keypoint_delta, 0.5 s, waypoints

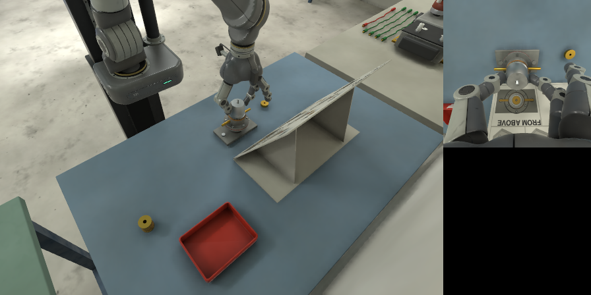R 53 508 553, 0 100 0, 82 0 58, 46, tips 0 -35 176, 30 100 174, 0 33 178, -30 100 174. Camera 631, 0 80 60, 100 -1 0

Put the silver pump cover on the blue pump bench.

R501488500512499508489499491t500508498i500497502m500488497r500497502
